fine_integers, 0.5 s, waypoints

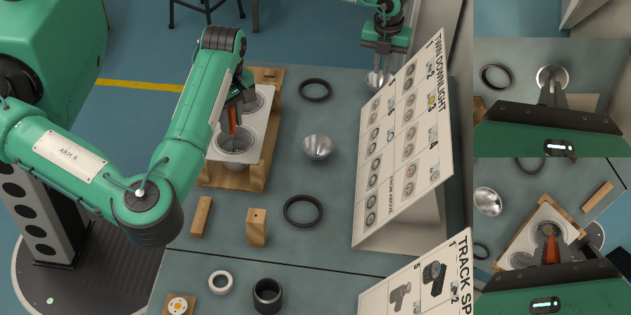R 490 -59 953, 1 -2 -100, -62 -78 1, 25. L 806 251 881, 0 0 -100, 98 -17 0, 9. Base. Camera 738 -957 1868, -18 65 -74, 98 19 -6
49025,-5938,95260,29559,-10282,249,2473,80612,25121,88095,-24044,-20190,68,949,0,0,0

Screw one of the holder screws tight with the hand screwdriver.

49025,-5920,94739,29553,-10295,246,0,80612,25118,88093,-24044,-20189,67,975,-3,11,-2
